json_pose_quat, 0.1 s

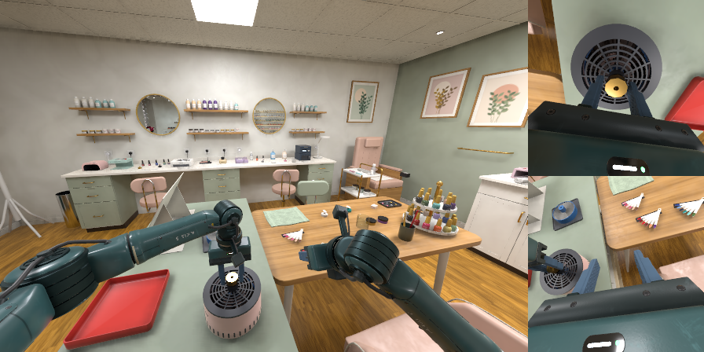R 508 -142 227, 76 14 -63, 18 -98 0, 60. L 535 85 123, 0 0 -100, -17 98 0, 42. Base. Head -1 16. Camera 123 -2 555, 96 -1 -28, -2 -100 0
{"right": {"position": [0.508, -0.142, 0.227], "rotation": [0.039, -0.900, -0.080, -0.427], "gripper": 0.060}, "left": {"position": [0.535, 0.085, 0.123], "rotation": [0.000, -0.087, 0.996, -0.002], "gripper": 0.042}, "base": [0.000, 0.000, 0.000], "head": [-0.015, 0.286]}

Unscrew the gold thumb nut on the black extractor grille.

{"left": {"rotation": [0.004, 0.152, 0.988, -0.003]}}
